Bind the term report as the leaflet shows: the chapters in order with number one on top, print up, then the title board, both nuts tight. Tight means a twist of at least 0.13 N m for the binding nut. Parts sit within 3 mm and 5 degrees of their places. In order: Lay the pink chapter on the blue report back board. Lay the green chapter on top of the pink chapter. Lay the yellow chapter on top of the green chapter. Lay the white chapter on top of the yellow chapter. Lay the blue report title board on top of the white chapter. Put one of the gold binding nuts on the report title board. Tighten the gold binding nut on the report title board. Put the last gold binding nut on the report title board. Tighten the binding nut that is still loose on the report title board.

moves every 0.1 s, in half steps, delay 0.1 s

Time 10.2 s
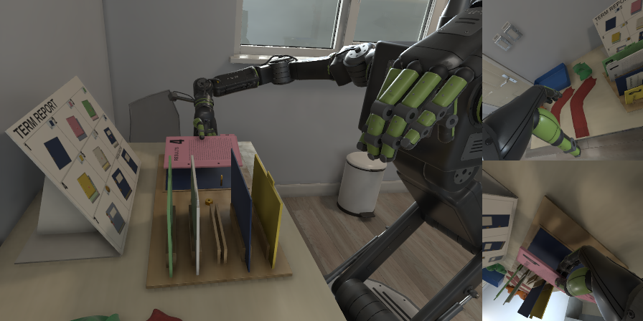C525 R476591484517499401500600499000t515539624i524554625m507554625r490542556l478542551e539549554 L547528338501600500592499539096t515512623i521394624m504394625r487393622l472396602e619529317

hold
hold
R505508491498498500500
R507518481496496503500
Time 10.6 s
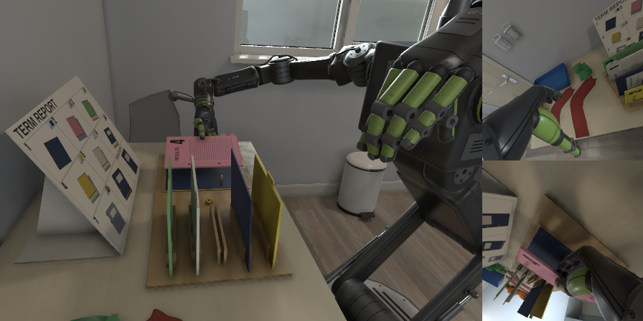C525 R476591484517499401500600499000t515539624i524554625m507554625r490542556l478542551e539549555 L547528338501600500592499539096t515512623i521394624m504394625r487393622l472396602e619529317

R508520474496496503500
R507518479498496502500
R506512487
R503502495
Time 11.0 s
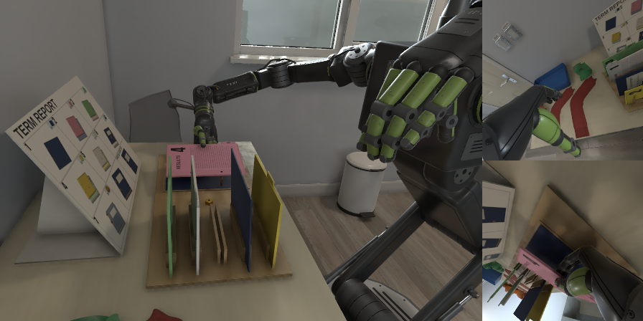C525 R477596479520498402498600497000t515538624i524554625m507553625r490542556l478542551e538552552 L547528338501600500592499539096t515512623i521394624m504394625r487393622l472396602e619529317

hold
hold
R504498501
R504500501
